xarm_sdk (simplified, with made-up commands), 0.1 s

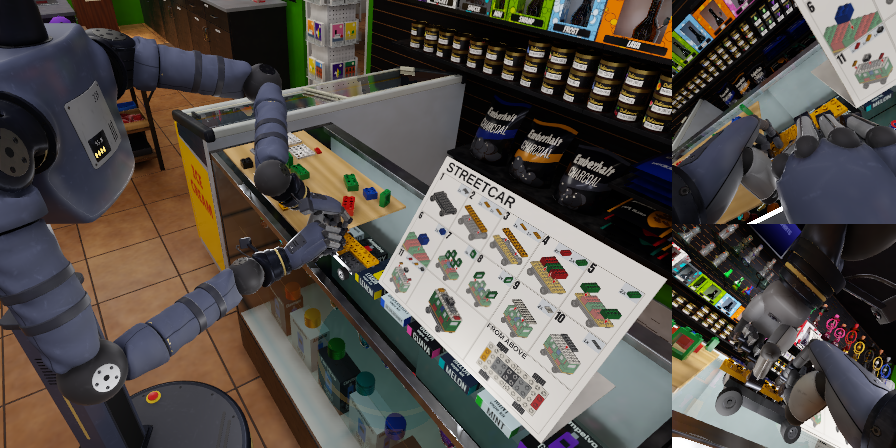R 543 45 61, 78 37 -50, 45 22 87, 0, tips 21 44 80, 18 47 124, 6 43 74, -10 40 66, -22 39 60. L 522 91 37, 10 -2 -99, -86 -50 -8, 15, tips 17 -25 107, 17 -67 108, 6 -44 69, -9 -41 61, -21 -40 55. Base. Camera 511 -748 674, 2 82 -58, 100 -3 0
right.set_servo_cartesian([543.1, 45.2, 61.3, 120.0, 0.2, 115.6])
right.set_gripper_position(0)
right.move_thumb(20.9, 43.8, 80.3)
right.move_index(17.8, 47.1, 124.4)
right.move_middle(5.7, 43.2, 74.5)
right.move_ring(-10.2, 40.0, 65.9)
right.move_little(-22.4, 39.1, 59.8)
left.set_servo_cartesian([521.7, 91.4, 36.6, -175.5, -3.9, -60.0])
left.set_gripper_position(136)
left.move_thumb(17.3, -25.2, 107.3)
left.move_index(17.2, -67.1, 107.8)
left.move_middle(6.4, -44.0, 68.7)
left.move_ring(-9.5, -40.9, 61.0)
left.move_little(-21.2, -40.0, 54.8)
base.move(0.0, 0.0, 0.0)

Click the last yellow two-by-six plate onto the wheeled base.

right.set_servo_cartesian([543.0, 44.5, 53.9, 120.0, 0.2, 115.6])
right.move_thumb(21.1, 44.7, 79.9)
right.move_index(17.5, 47.4, 124.4)
right.move_middle(5.7, 43.2, 74.4)
right.move_ring(-10.2, 40.1, 65.6)
right.move_little(-22.3, 39.1, 59.8)
left.set_servo_cartesian([521.6, 91.3, 35.8, -175.6, -3.8, -60.0])
left.set_gripper_position(108)
left.move_thumb(17.0, -26.9, 106.2)
left.move_index(17.6, -63.5, 106.7)
left.move_middle(6.4, -44.0, 68.6)
left.move_ring(-9.6, -41.0, 61.0)
left.move_little(-20.6, -40.2, 55.5)
base.move(0.1, 0.0, 0.0)
